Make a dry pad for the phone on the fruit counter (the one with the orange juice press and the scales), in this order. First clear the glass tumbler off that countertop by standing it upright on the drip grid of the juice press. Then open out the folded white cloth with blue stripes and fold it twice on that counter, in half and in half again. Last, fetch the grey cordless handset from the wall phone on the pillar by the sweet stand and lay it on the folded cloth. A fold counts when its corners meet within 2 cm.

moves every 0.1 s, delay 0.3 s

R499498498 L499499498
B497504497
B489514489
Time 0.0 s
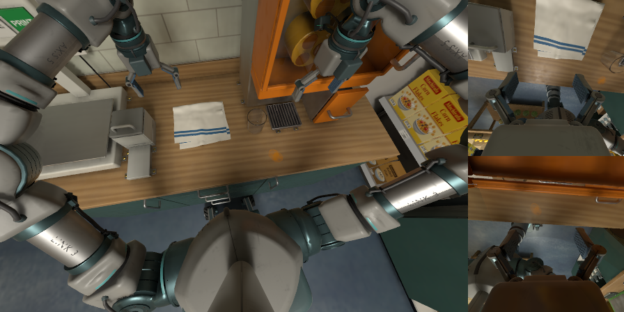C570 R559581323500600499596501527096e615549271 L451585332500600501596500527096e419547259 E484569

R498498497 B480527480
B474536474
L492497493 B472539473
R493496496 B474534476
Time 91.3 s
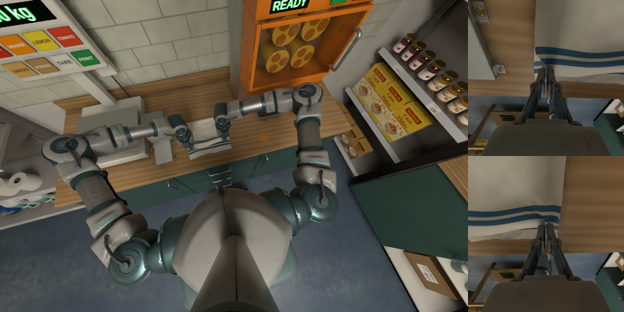C570 R492687344500600500596500527002e568607339 L448687331500600501596500527002e389600286 E484569

R504510487 L504509487
R504506491500500500510 L501505490500500500510
R505501496 L497502494
R506499499500500500518 L496499496500500500515
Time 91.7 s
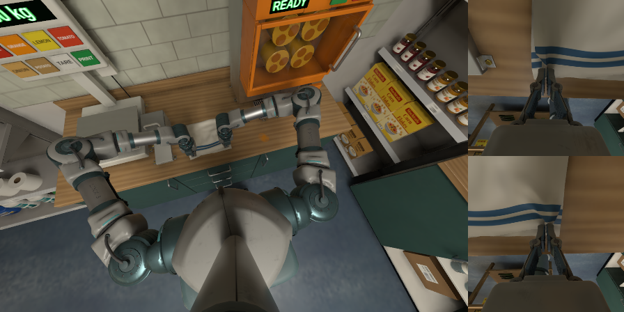C570 R494693337500600500596500527002e569610339 L450693324500600500596500527002e389604286 E484569

R506499501 L495500497
R506499501500500500512 L495500498500500500512
R506500501 L495500498
R504499501 L496500498
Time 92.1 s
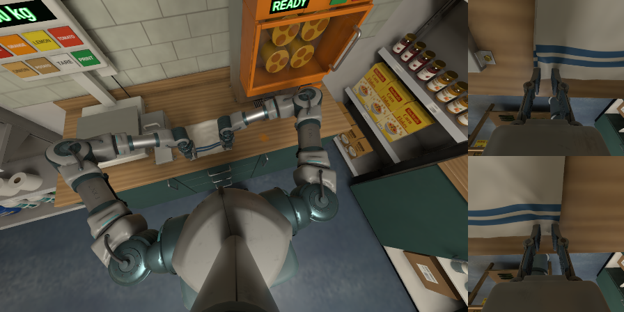C570 R496695336500600501596500527021e570611339 L449694322500600500596500528022e387604285 E484569

L498499498
R501494499 L499494499
R501486499 L500487499
R500476500 L500477501e501486499
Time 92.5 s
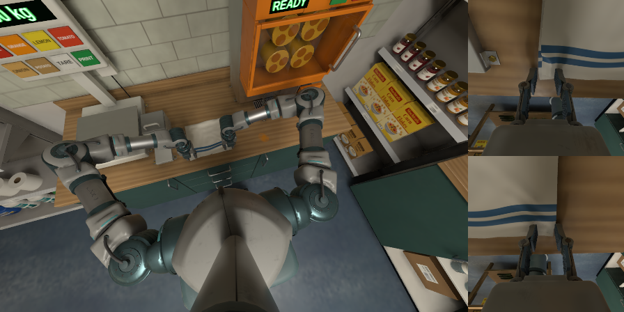C570 R497695336500600500596500527032e572611339 L447694322500600500596500528032e386604283 E484569

R499467501 L500467503
R496462505 L500462506
R494463510 L500463511
R493469511e494482499 L500469513
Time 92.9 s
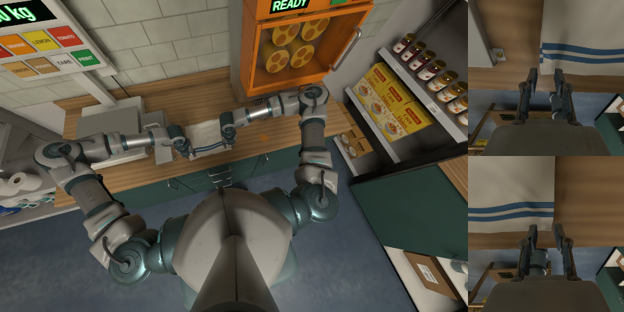C570 R498687337500600501596500527032e574608339 L446687322500600500596500528032e385601282 E484569

R495478509e494487500 L500478511e505489502
R497486505 L500486506e504494503
Le502497502
hold
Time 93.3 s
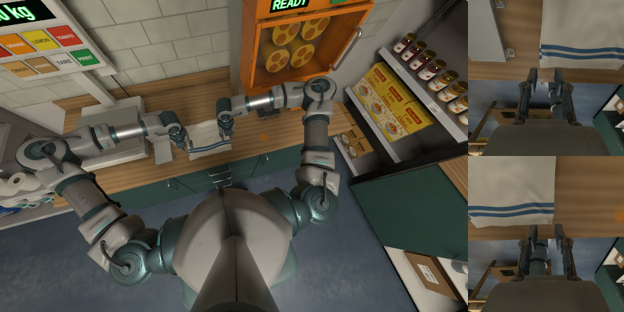C570 R495672341500600501596500527032e573598338 L446672327500600500596500528032e385593280 E484569

hold
hold
R499498498500503500500 L499498503500496500500
R498498496500507500500 L498498508500491500500
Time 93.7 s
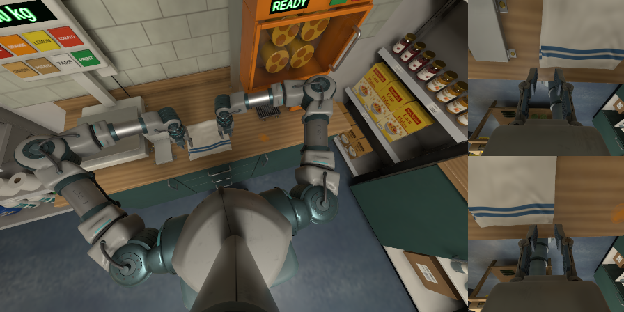C570 R494671342500600500596500527032e573598338 L446671328500600500596500528032e386592281 E484569

R496498495500510500500 L497499512500486500500
R494498494500512500500 L496499515500483500500
R494498494500513500500 L495498516500482500500
R494498494500513500497 L494498516500481500500
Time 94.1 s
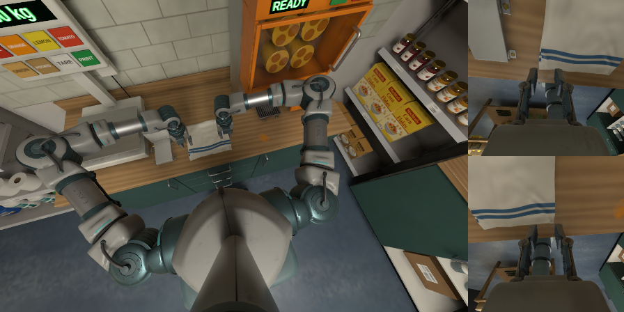C570 R494671341500600500598500521032e572598338 L446671331500600500593500536032e386592281 E484569

R494498493500513500500 L495498515501481501500
R494498493500513500500 L495498515501481501500
R494498493500513500500 L495498516500482500500
R494498494500513500500 L495498516500482500497
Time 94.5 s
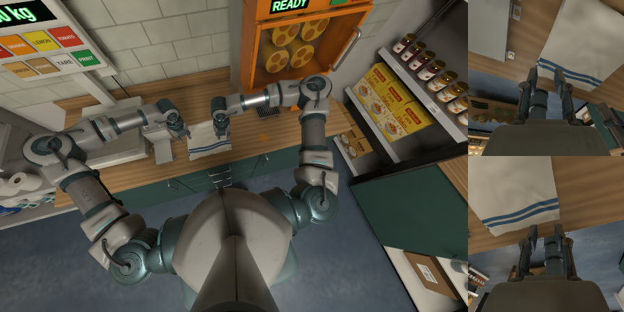C570 R491671339500600500600500501030e569598339 L443671338501600500579500561032e388593283 E484569

R494498494500513501500 L495498516501481500500e509500508
R494498493500513501500 L495498516501481500500e509500508
R494498493500513500500 L496497516501482500500e509501508
R494498493500513500497 L496498516500482500500
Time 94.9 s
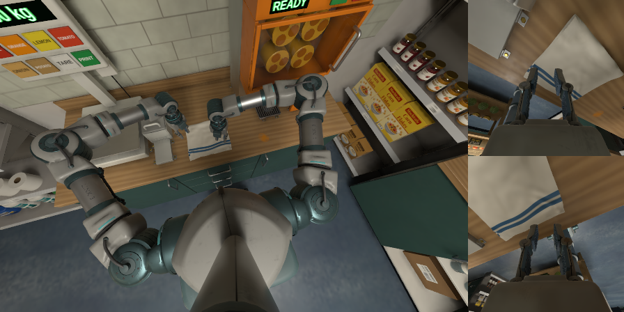C570 R488671336500600500598500481029e566597339 L441670345500600499559500581029e391593286 E484569

R494498493500513500500 L495498516500481501500
R494498494500513500500 L495498516501481501500
R494498494500513500500 L495498516501482500500
R494498493500513500500 L495498516500482500500
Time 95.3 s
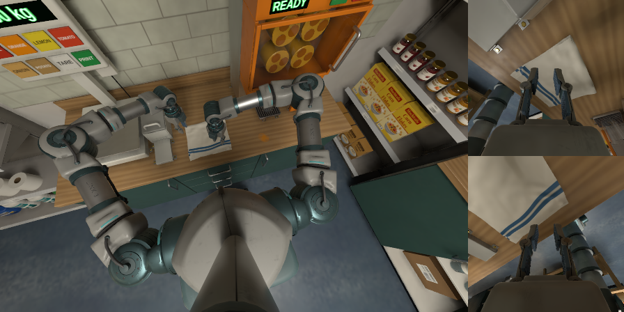C570 R485671334500600500592500462027e563597339 L439670353501600499534500594029e394593289 E484569

R494498493500513500500 L495498516500482500500
R494498494500513501500 L495498516501482501500
R491498493500514501500e488497499 L496498515501482501500
R486499492500516500500 L496499514501483500500
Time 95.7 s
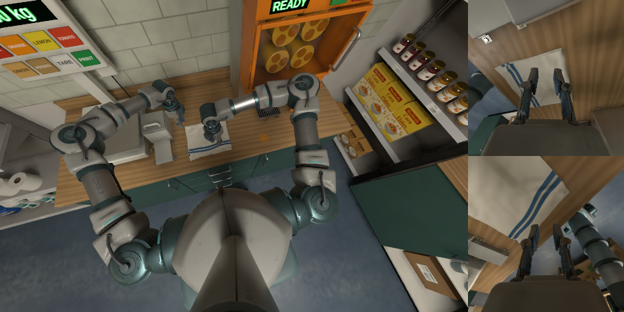C570 R482670331501600501583500444026e560597339 L436670361500600499506501600029e398595292 E484569

R478501491500517500500 L496501511501486500500
R469503491500518500500 L497502508500490500500
R463504491500519500500 L499504503500495500500
R459504491500518501500 L500505500
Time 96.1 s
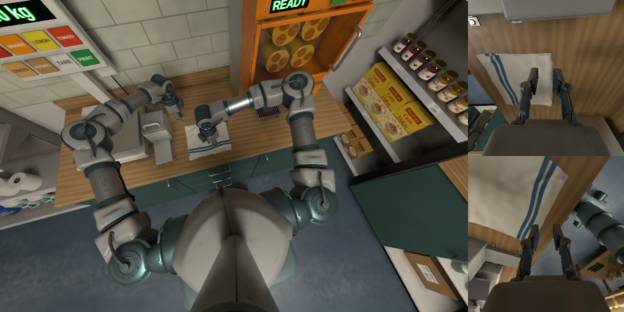C570 R476670328500600501568500426026e555595339 L434670367500600500480500598029e402596295 E484569

R457505490500518501500 L500505499
R459505491500518501500 L501505499
R467504493500514501500 L501504498
R477503494501510501500 L501502498
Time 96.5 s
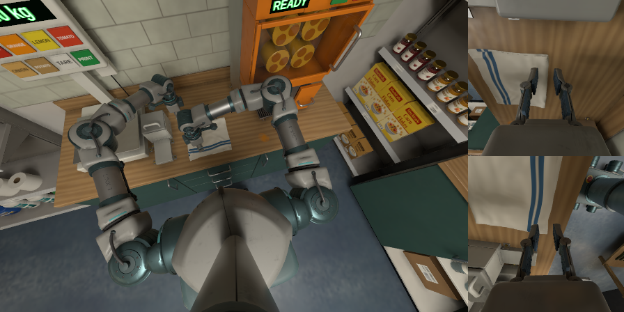C570 R460672325500600500545500411026e539597337 L433672369501600500473501596029e404598296 E484569

R489500497
hold
R503498500500500501500
hold
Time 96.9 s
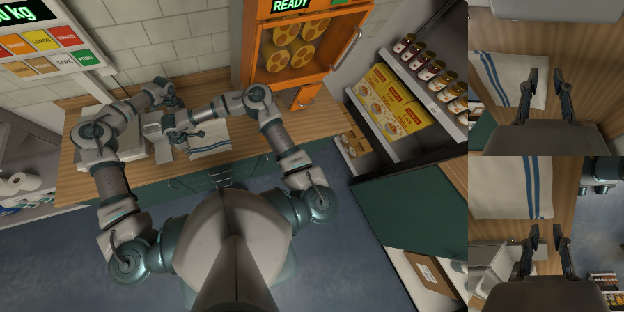C570 R447675322500600500527500404026e525600332 L434674369501600500473500596029e405599296 E484569

R501499499500500500500
hold
L501498499
hold
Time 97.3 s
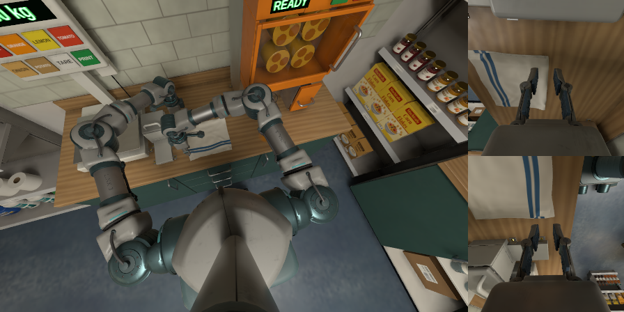C570 R447675322500600500526500403026e525600332 L434674369501600500474500596029e405599296 E484569

hold
R502509498501500500500 L502505499
R502520496502499501500 L502512499
R502530494503499501500 L501519499500499501500
R502535494503499501500 L501522499e507510504
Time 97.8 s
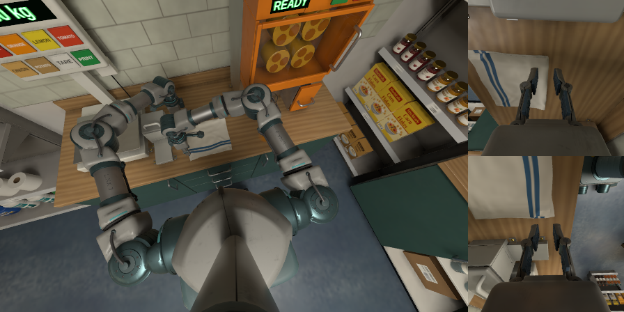C570 R446675322500600500526500404026e524600332 L434674369501600500474500596029e405599296 E484569

R502529495502500501500 L501517498
R502519497502500501500 L501509498
R501513498 L501504499
R501509499500500500495 L501502499
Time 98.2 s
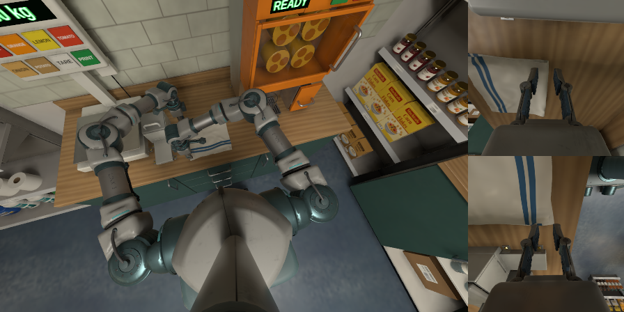C570 R447687320499600504528504404026e522607332 L434682369500600500473500596029e406603298 E484569

R502504499500500500500
R502500498501500501493
R502500498 L500499499
R502500497501500500497 L499499499
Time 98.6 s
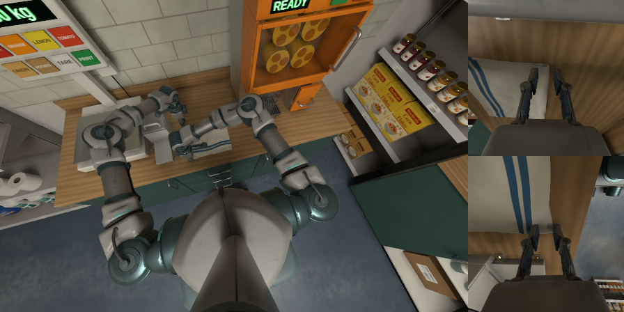C570 R447695320499600505527505404024e521611331 L434686369500600500473500596029e407605298 E484569

R502500497 L499498499
R502500497 L500498498
hold
hold
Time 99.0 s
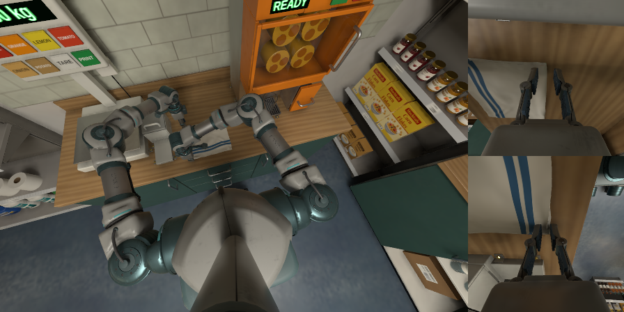C570 R447695319498600506527507404015e521610331 L433686369500600500473500596029e406605298 E484569

R502500499
R502500499500500500500
R502499499500500500511 L501498499500500500495
R501492502498500499500 L501501496
R500486507495500499527 L500505494
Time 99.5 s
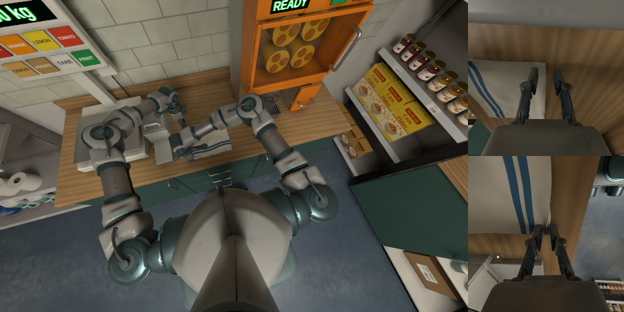C570 R447695319498600507527507404015e521610331 L433686369500600500473500596029e406605298 E484569

R499491513495500499500 L500510495
R499502514496500499500 L501513497
R500509509 L502513499
R501510503 L502511499
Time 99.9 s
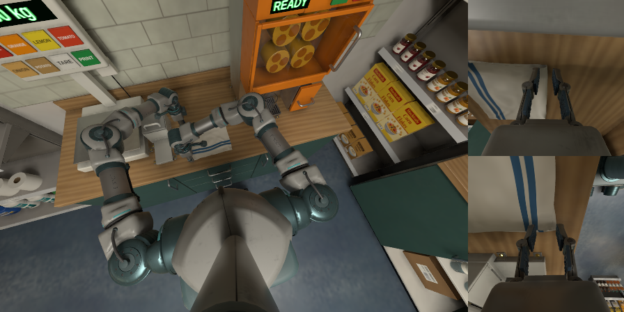C570 R447692321499600503528503404042e522610332 L433688368500600500473500596024e405605298 E484569

R501505499 L501505498
L501501498
hold
hold
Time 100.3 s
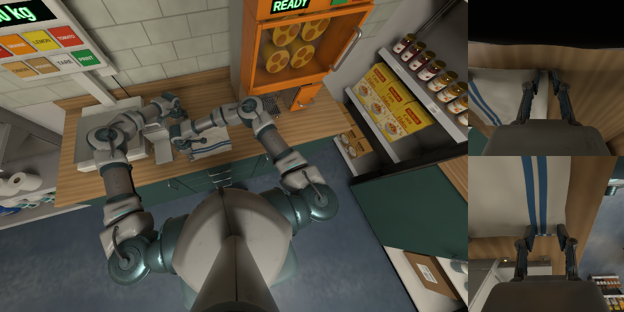C570 R446695324500600500527500404042e522613331 L433694368500600500473500596024e406609298 E484569

R501502500500500500491 L501501499500500500496
R500502502500500500490 L501501498500500500492
R500501503500500500490 L501501497
R501502502500500500490 L500501498501499500495
R501502502500500500490 L501501498
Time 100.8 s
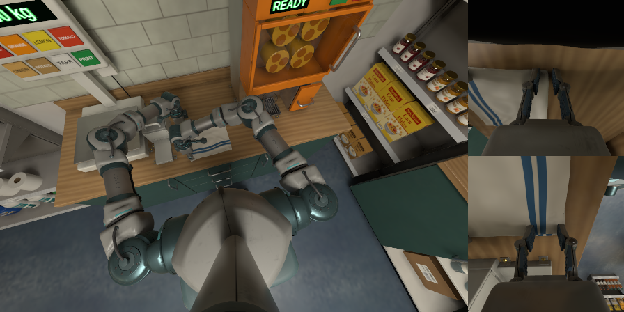C570 R446695325500600500527500404041e521613332 L433694368500600500473500596024e406609298 E484569

R500502502500500500490 L501501498500500500496
R500502502 L501501498
R501502502500500500492 L501501498500500500497
R501502503 L501501497
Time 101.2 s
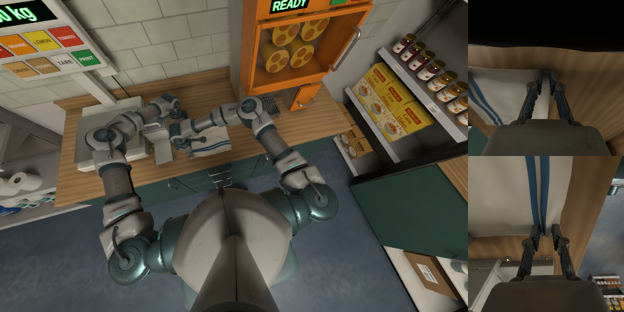C570 R445695326500600500527500404022e521613332 L433694367500600500472500596012e405609298 E484569

R501502503 L501500498501500501500
R501502503500500500495 L501500498
R501502503 L501501497
hold
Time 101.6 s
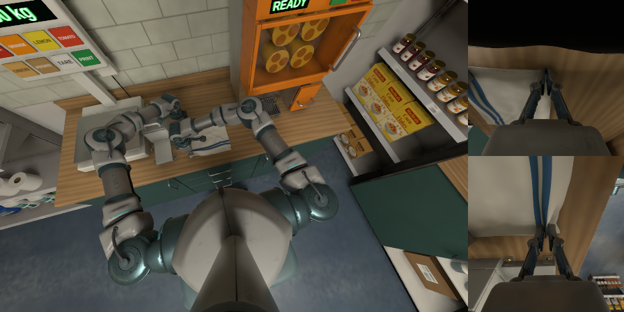C570 R445695327500600500527500404008e521613332 L433694366501600500472500596003e404609298 E484569

R501500500 L501499498
R501494500 L501493498
R501487500 L501486499
R501480499 L501479499
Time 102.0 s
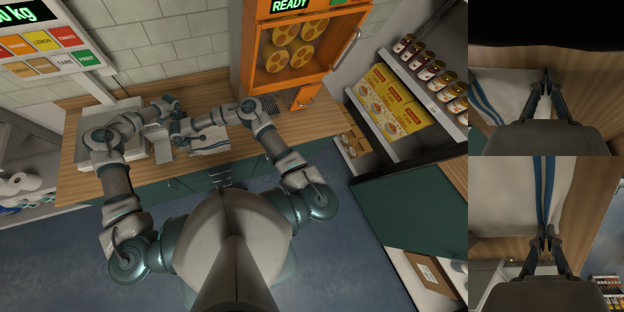C570 R445695328500600500527500404004e521614332 L433694366500600501472499596003e404608297 E484569

R501476498 L502476498
R502477499 L502478498
R502483500 L502483499
R501490500 L501490500
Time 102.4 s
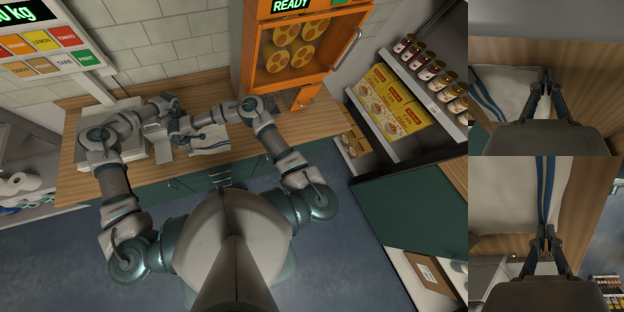C570 R445690328500600500527500404004e522611331 L434689365500600500472500596003e403605296 E484569

hold
L501498499
hold
hold
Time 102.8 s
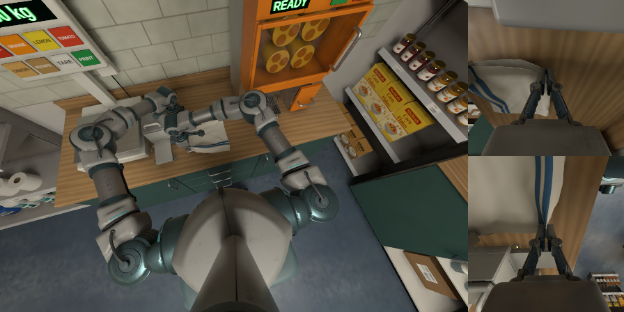C570 R445683328500600500527500404004e523607332 L434682365500600500472500596003e402601295 E484569

hold
R502499499
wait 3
R507490498501496500500 L502490496500496500500
R513481497501491500500e510486504 L503481493500491500500
R518472497500487500500 L504472491500487500500
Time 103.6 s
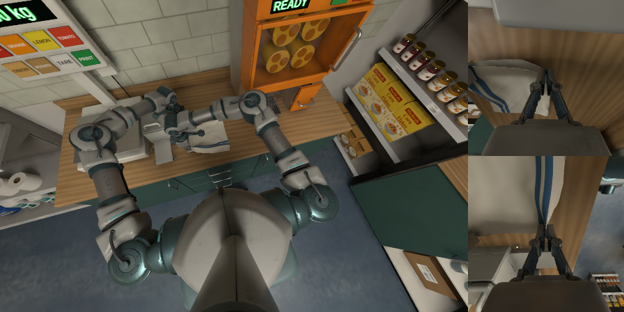C570 R445684328500600500527500404004e523607332 L434682365500600500472500596003e402601295 E484569

R521468496499485500500 L504468488500485500500
R523466495499484500500 L505467485499484500500
R524465494500484499500 L506465484499484500500
R524465493500484499500 L507465482500484500500
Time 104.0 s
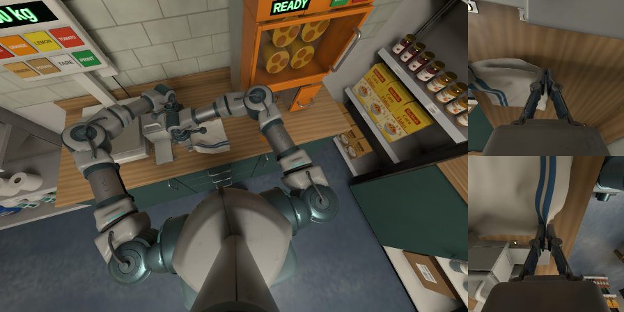C570 R450678328500600501538501408004e528602334 L434677363500600501461499592003e401597294 E484569

R525466493500483499500 L507465480500484500500
R525467492499483500500 L508467478499484500500
R525468492499483499500 L509469477499483500500e498479488
R524470492500484499500e521486499 L511470476499483500500
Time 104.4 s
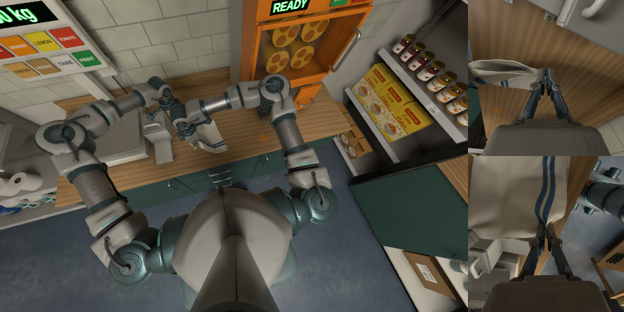C570 R459663326500600501559501420004e538594336 L436662356500600501440500580003e397587288 E484569

R524472491500484499500e520485498 L511471475499484500500
R524473490500483499500 L512473473499484500500
R524476490499483500500 L513477471499484500500
R523479490499484500500 L513479472500483500500
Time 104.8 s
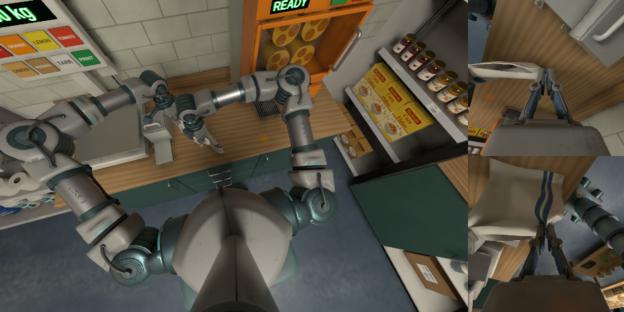C570 R469649323500600501578501437004e549586336 L439648347500600501422500562003e394576282 E484569

R523482491500484499500 L514481471499483500500
R523484490500483499500 L515484470499484500500
R522486490500483499500 L516486469499484500500e503484488
R521490490500484499500 L517489469499484500500e504484489
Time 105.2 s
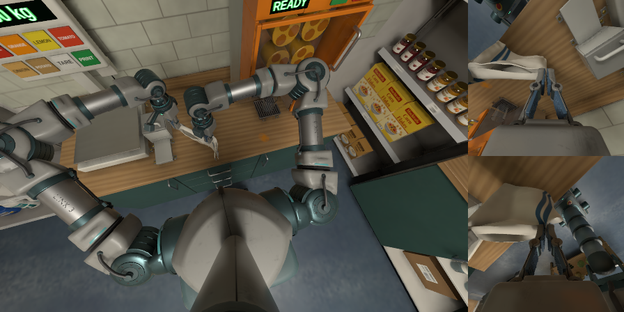C570 R479639319499600500591501458004e558582336 L444638335500600501409500541003e392568275 E484569

R521492489500484500500 L518492468499483500500e504485490
R521495489499484500500 L518494467499483500500
R519497488499484499500 L518496467499484500500
R516498487500483499500 L517497466500484500500
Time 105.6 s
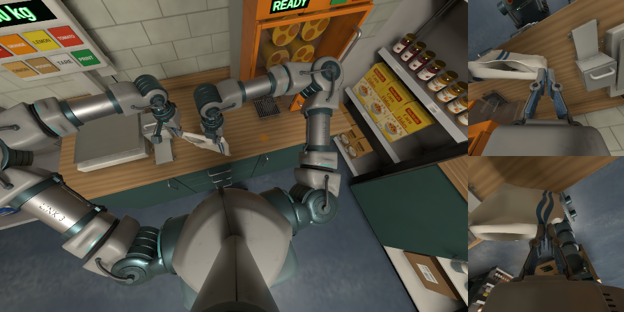C570 R488633315500600501598500482003e566580335 L451632322500600501402500518003e393561269 E484569

R513499487500484499500 L515499465500484500500
R510503486500484500500 L513503464499484499500
R508509486500486500500 L511510467499486499500e507489493
R505523490500491499500e500511504 L507524478499491500500e509495504
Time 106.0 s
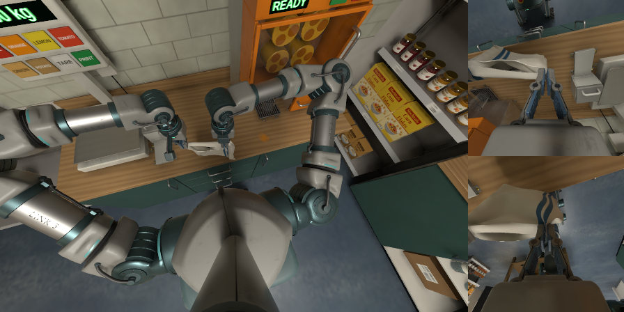C570 R496632310500600500600500507003e572582335 L458631308500600501400500493003e394555264 E484569

R502536497e499518506 L503536491499496500500
R498540508e499525507 L499539507
R495536519e502524506 L495536518
R492528529e502519504 L492529528
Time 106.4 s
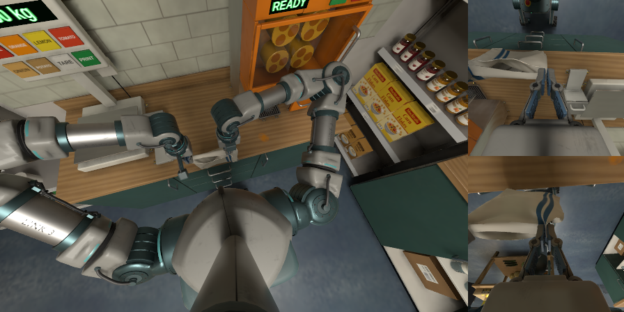C570 R499638306500600500596500527003e573585336 L462637296500600501404500473003e397550262 E484569

R491521534 L490522534
R490519537 L489519537
R490518539 L489519538
R490517539 L489519538e498526519
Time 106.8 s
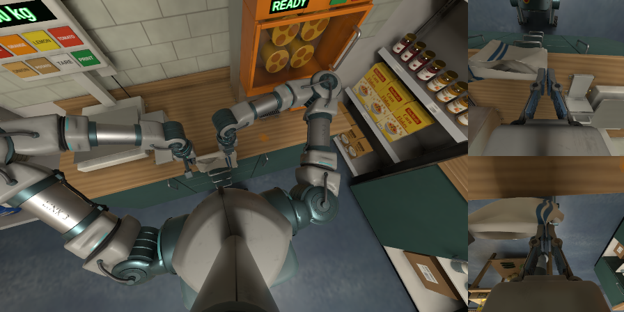C570 R497654313501600499596500527003e573594338 L460652302500600499404500472003e399557271 E484569

R490517539 L488518539e495531519
R489516540 L488517539e498529518
R489515540 L488516539
R490514540 L488515539
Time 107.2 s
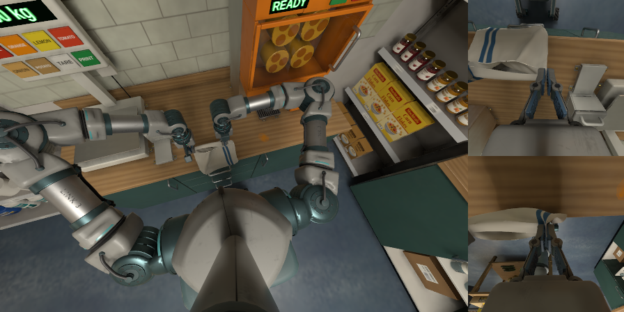C570 R493662329501600499596500527003e572601339 L456661319500600499404500472003e398566279 E484569

R490513541 L488514540
R490513541 L488515540
R490513539 L488515538
R492511533 L490512532
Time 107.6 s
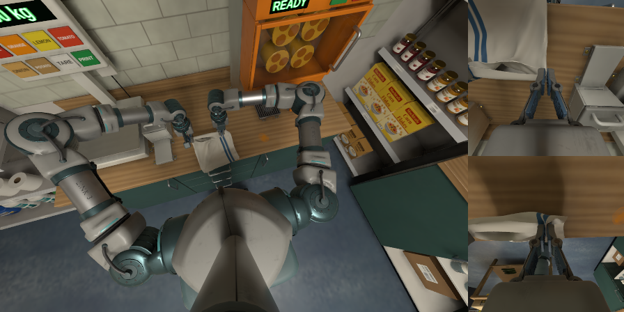C570 R488669346501600499596500527003e567606340 L451668336501600499404500472003e399577286 E484569

R494508525 L492508524
R498503513 L495504512
L498501503
hold
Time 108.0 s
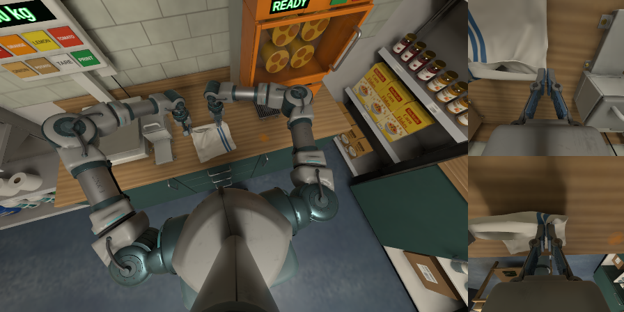C570 R483676362501600499596500527003e560610340 L446674352501600499404501472003e403586292 E484569

hold
hold
R505494496500496500500 L504495492500496501500
R510490490500492500500 L510490483500492501500
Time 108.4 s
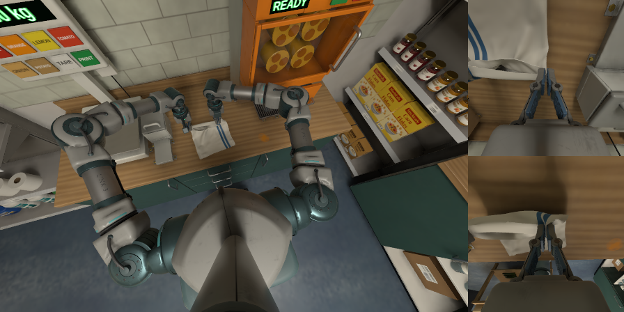C570 R482677366500600500596500527003e558611340 L445676355501600500404501472003e404588294 E484569

R518492483501492500500 L518492474500492501500e504485497
R524499477500494500500e526496498 L525500469500493500500
R527509476500496500500 L527510472
R526517479 L525517477
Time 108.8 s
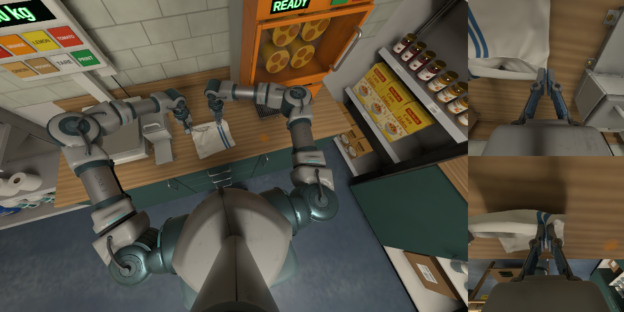C570 R484675364500600500594500533003e561610339 L448674352500600500406500467003e404585292 E484569

R522520483499500499500 L520520482
R516515487 L515515487e506514507
R509508492 L507508492e501513504
L501503496
